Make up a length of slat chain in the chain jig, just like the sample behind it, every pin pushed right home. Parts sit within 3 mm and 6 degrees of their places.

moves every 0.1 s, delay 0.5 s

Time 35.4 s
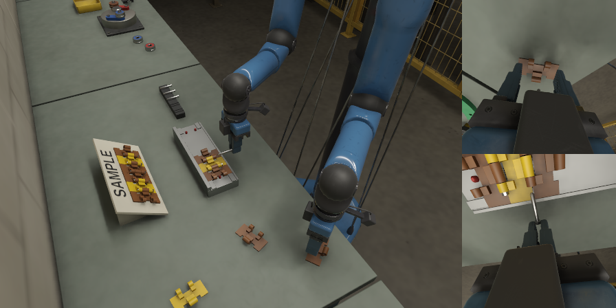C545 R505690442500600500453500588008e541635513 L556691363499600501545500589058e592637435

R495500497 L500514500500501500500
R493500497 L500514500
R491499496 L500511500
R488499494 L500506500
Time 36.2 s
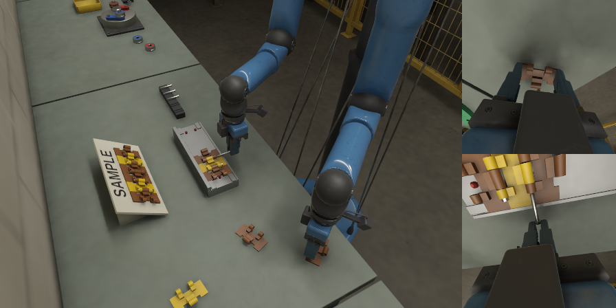C545 R502690441500600500453500588008e540634511 L556697363500600500546500589058e592637434

R493499497
hold
hold
hold
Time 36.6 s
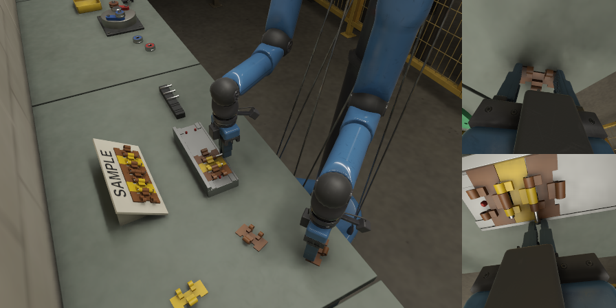C545 R496690437500600500453500588008e535632506 L556698363500600500546500589058e592637435

hold
R500500499
R500500499500500500515 L500500500500500500460
L500500500500500500460
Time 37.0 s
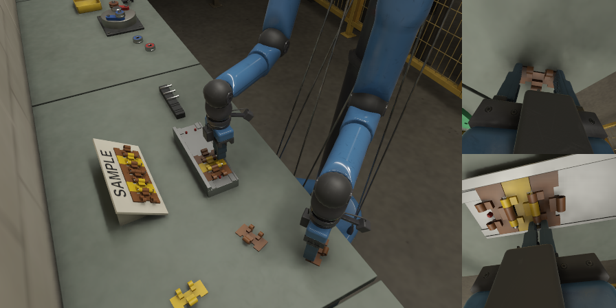C545 R493690436500600500453500588008e534631505 L556698363500600500546500589058e592637435

L500500500500500500460
hold
L500499500500500500460
L500499500500500500460
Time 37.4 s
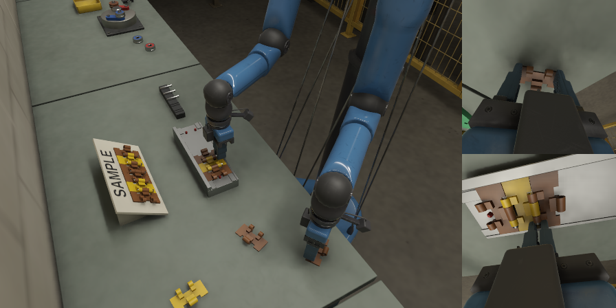C545 R493690436500600500453500588008e534631504 L556698363500600500546500589058e592637435

R500498501 L500498500500500500490
R501491501 L500491500500500500490
R503485502 L500483500500500500490
R502482501 L501478501
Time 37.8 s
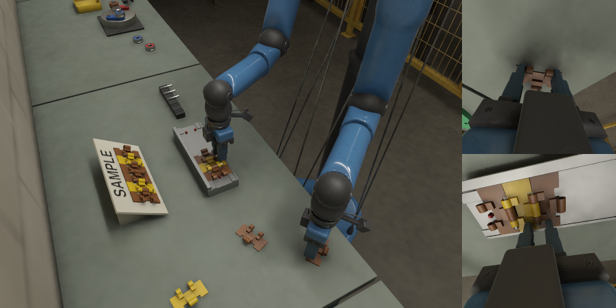C545 R493690436500600500453500588023e534631504 L556698363500600500546500589043e592637435

R501483500 L501475500
R500489500 L500474500
L500476500
R500500500 L500486500
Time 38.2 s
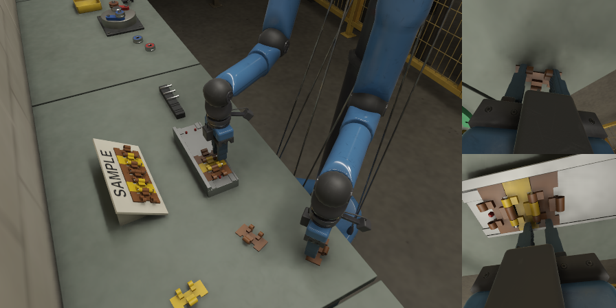C545 R494687436500600500453500588023e535631505 L556694363500600500546500589043e592637435

hold
hold
hold
B501500500
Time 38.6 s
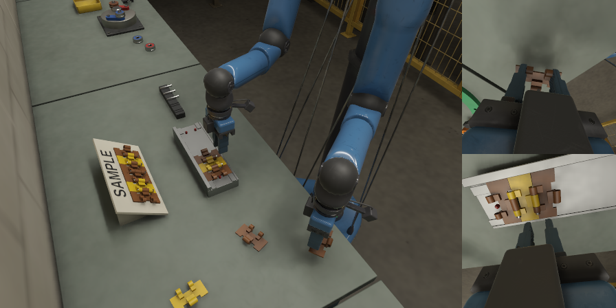C545 R494682436500600500453500588023e535631505 L556684363500600500546500589043e592637434

B506503500
B514507501
B521510501
B524512501
B522511501
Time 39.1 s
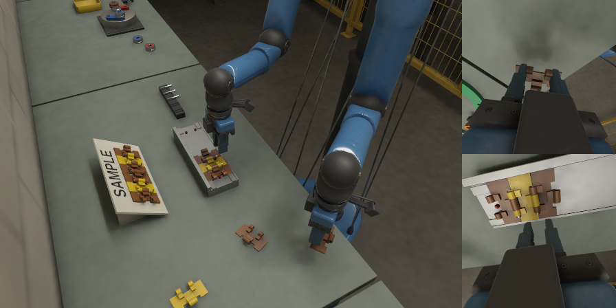C545 R494682436500600500453500588023e534631505 L556682363500600500546500589043e591637433

B515507501
hold
L504496505
hold
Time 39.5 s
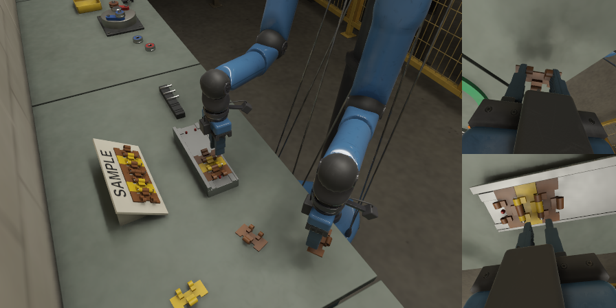C545 R488682429500600500453500588023e528631498 L551682357500600500545500589043e586637427

hold
hold
hold
L498501498
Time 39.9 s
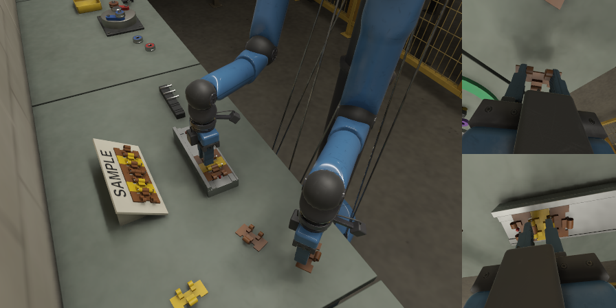C545 R484683425501600501453500588023e525631494 L547683352501600501545499589043e583637423

hold
hold
hold
R496500514 L494496510500492500500
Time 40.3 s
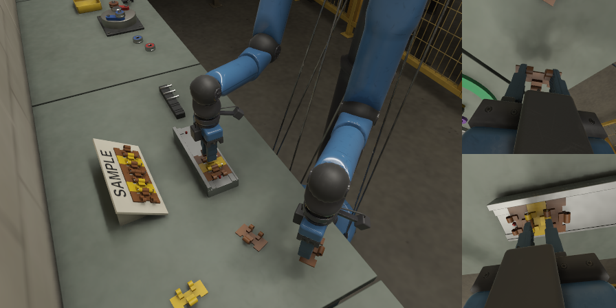C545 R486682426500600500453500588023e526631495 L548682354500600500545500589043e583637424

R490501527 L486494519500484500500
R487502536 L483494523500482500500
R487502540 L483496524500482500500
R488501541 L483498525501482500500
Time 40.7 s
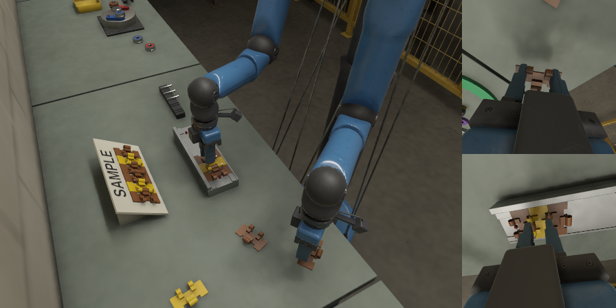C545 R485682426500600500453500588023e526631495 L548682353500600500545500589043e583637424

R489501540 L484498524501483501500
R488501539 L484499523500483501500
R487501539 L484500523500482500500
R487501539 L483500523500481500500
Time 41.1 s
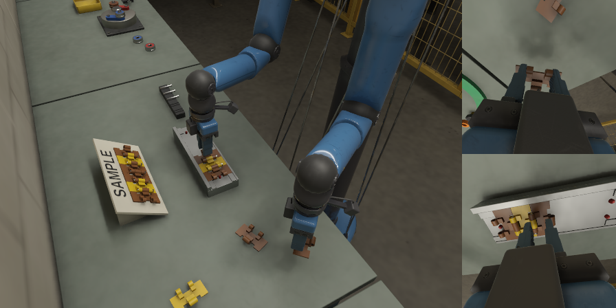C545 R481682438500600500453500588023e528634504 L542680361500600500524500597043e586637427

R487502540 L483500523501482501500
R487502540 L483500524501482501500
R487501540 L484500524500482500500
R488501540 L484500524500482500500
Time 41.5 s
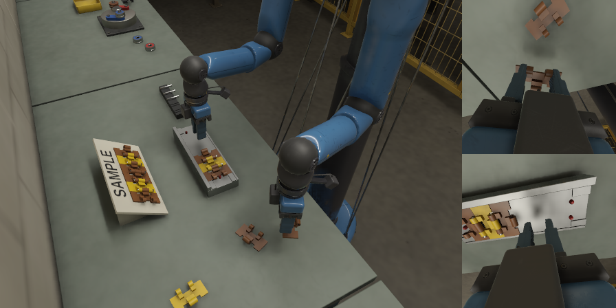C545 R475683456500600499453501588023e532636513 L534679372500600500497500600043e589636429

R488501539 L484500524501482501500
R487502540501501501500 L483500523501482501500
R487504540 L483500523500482500500
R487504539 L483500524500482500500
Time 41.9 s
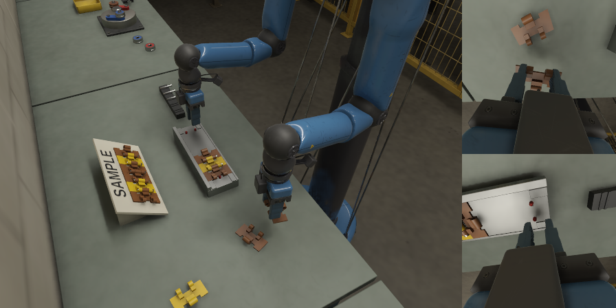C545 R469684474500600499452501588023e535637518 L527679382500600500469500595043e591636428

R487505539500500500500 L483499524501482500500
R487506539 L483499523501482500500
R487506539 L484500523500482500500
R488506536 L484500524500482501500
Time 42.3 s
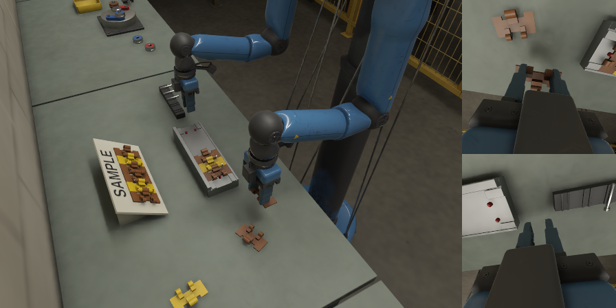C545 R462685494500600500453500588023e537637520 L518680394500600499441501581043e590637425

R490505530 L484499524501482501500
R494505518 L483499523501482500500
R498505506 L483500523500482500500
R500503500 L484500523500482500500
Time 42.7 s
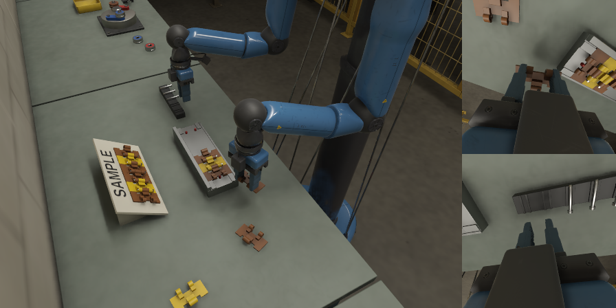C545 R457687509500600499453501588023e535637521 L511680403500600500423501564043e586637423

L484499523501482501500
L483499524501482501500
L484500524500482500500
L483499524500482500500
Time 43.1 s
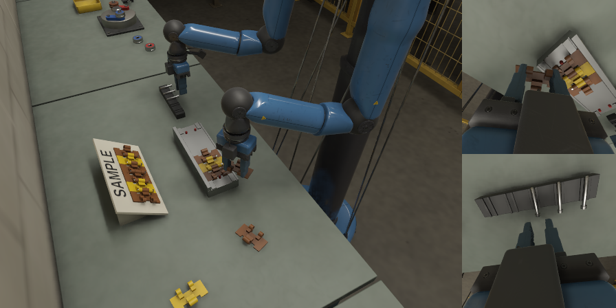C545 R453690520500600499453501588023e533637522 L504680414500600500409500541043e581637422

L483499523501482500500
L484500523501482500500
L484501524500482500500
L484501524500482501500
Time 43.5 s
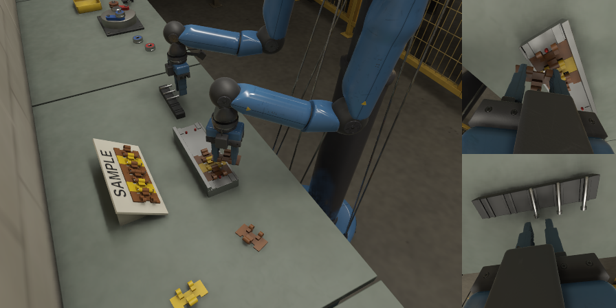C545 R453690520500600500453500588023e533637522 L496680424500600500401500514043e574637422

R500500500 L484502523500482501500
L484505523501482500500
L485507521501483500500
L491509512500490500500
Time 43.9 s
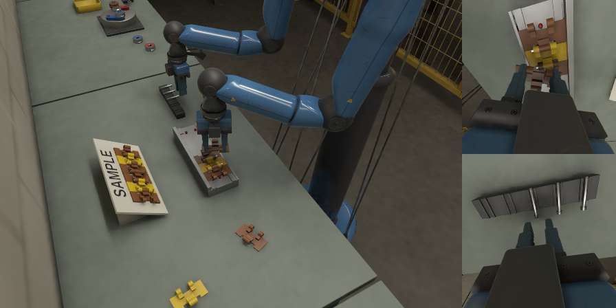C545 R453690520500600500453500588023e533637522 L488680435500600500401500486043e565635424

L497510504
L501507500500499501500
hold
hold
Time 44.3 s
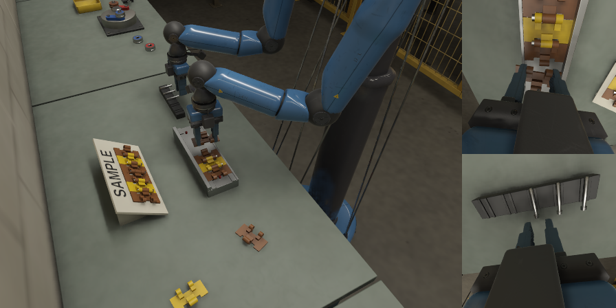C545 R453690520500600500453500588023e533637522 L480682446500600500410500456043e557633428

hold
hold
hold
L499499500
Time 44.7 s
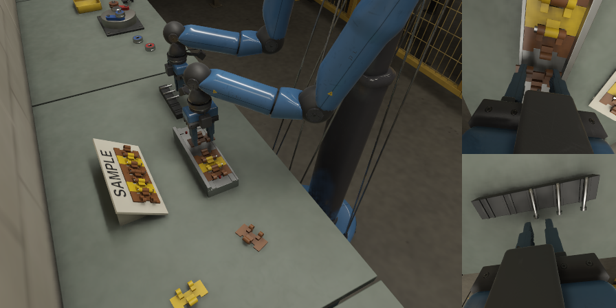C545 R453690520500600500453500588023e533637522 L480685447500600500412500453043e557633428

hold
hold
hold
R499505499 L499501497
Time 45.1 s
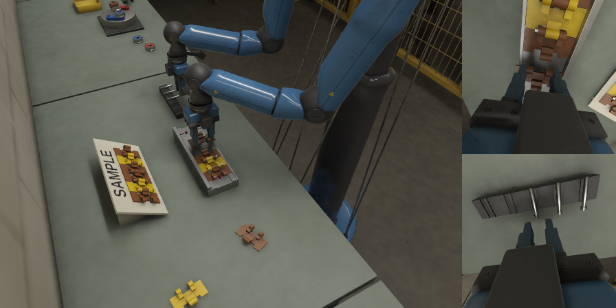C545 R453690520500600500453500588023e533637522 L480685447500600500412499453043e557633428

R498510498500501500500 L498503494501501500500
R499510498 L498505496
R500506499 L499506498500500500500
R500503500 L499505498
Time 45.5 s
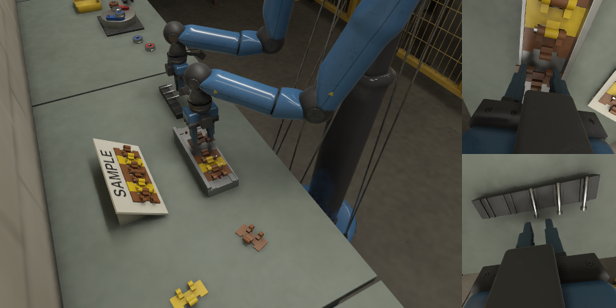C545 R453690520500600500453500588023e533637522 L479685447500600500412499453043e557633428

L500504496
L502505495
L503506493
L503505494
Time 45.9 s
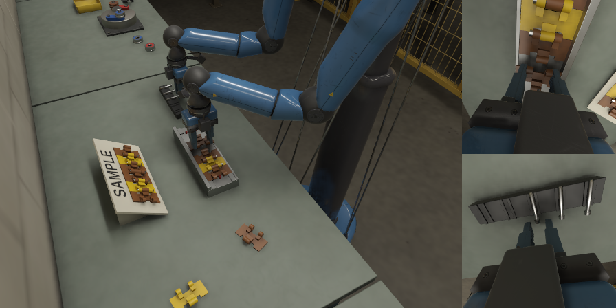C545 R453694519500600500454500589023e533637522 L479687445500600500411500454043e557633428

L502504495
hold
hold
hold
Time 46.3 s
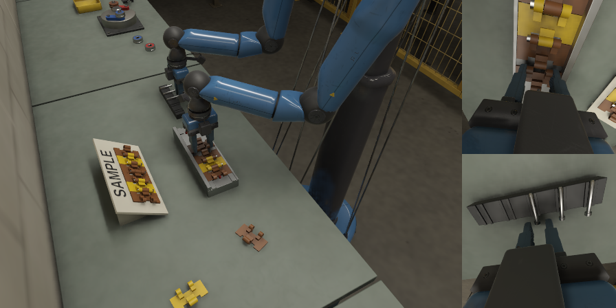C545 R453694519500600500454500589023e533637522 L479690443500600500411500454043e558634427

hold
hold
R500500499
hold
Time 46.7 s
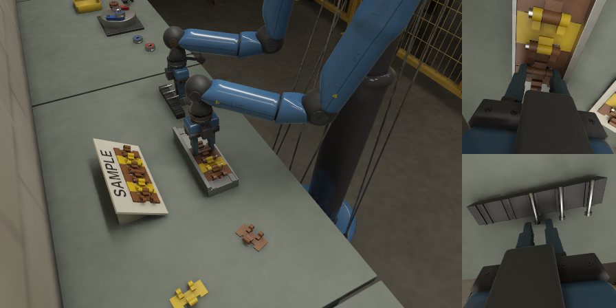C545 R453694519500600500454500589023e533637522 L480690442500600500411500454043e559634426

hold
hold
R500499499500500500476 L500501499500500500515
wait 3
R499500500
hold
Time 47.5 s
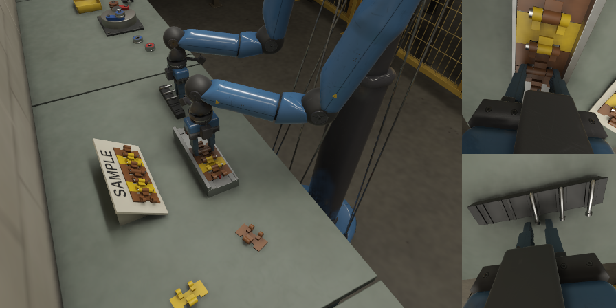C545 R453694519500600500454500589023e533637522 L480690442500600500411500454043e559634426

R500497500 L501494501
R500490500 L501485501
R505484494 L500483490
R512480483 L499486472500499500500
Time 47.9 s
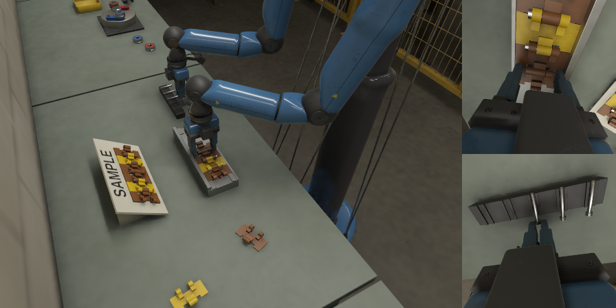C545 R453694519500600500454500589008e533637522 L480691441500600500411500454058e559634426

R518482474 L498491458500498500500
R520487469 L498496450500498500500
R521493468 L498499448500498500500
R522497468500500499500 L498500449499498500500
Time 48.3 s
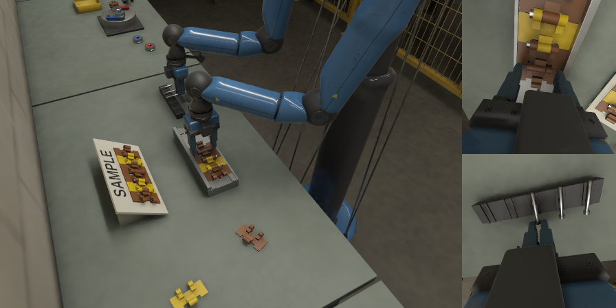C545 R453690518500600500454500589008e533637521 L480686440500600500411500454058e559634426

R522500468 L498499449499498500500
R522500469 L498499448499498500500
R521500468 L498500448500498500500
R521500467 L498500448500498500500
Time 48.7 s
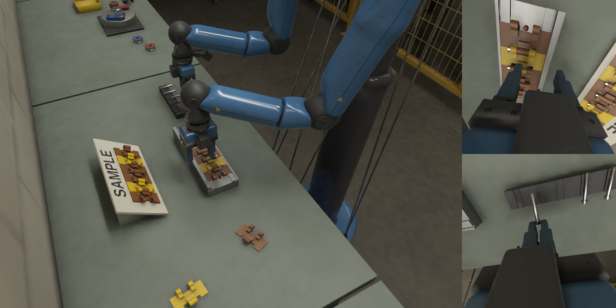C545 R462684505499600500454499589008e540637521 L480684419500600501413500451058e559634421

R522500467 L498500448499498500500
R522500468 L498500448499498500500
R521500468 L498500449499498500500
R521500468 L497499449499498500500
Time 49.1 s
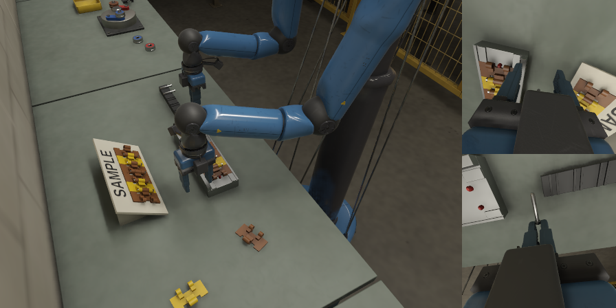C545 R472684491500600501454499589008e544637523 L479683396500600501414500449058e556633415

R522500467 L498499449500498500500
R522500467 L498500448500498500500
R521501467 L498502448499498500500
R521502468 L498505449499498500500
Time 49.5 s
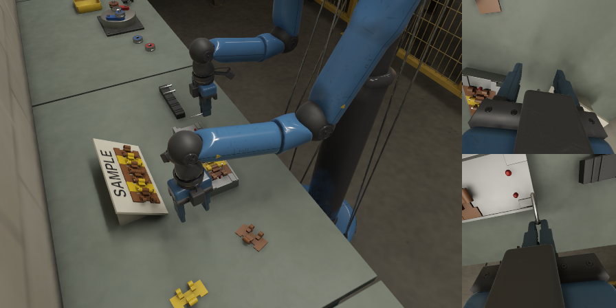C545 R482684477500600501454499589008e545637524 L479684373500600501416500446058e551630407

R520503469 L499510456499498500500
R519506471 L499515465499498500500
R514510479 L499515478499498500500
R506513490 L499509492
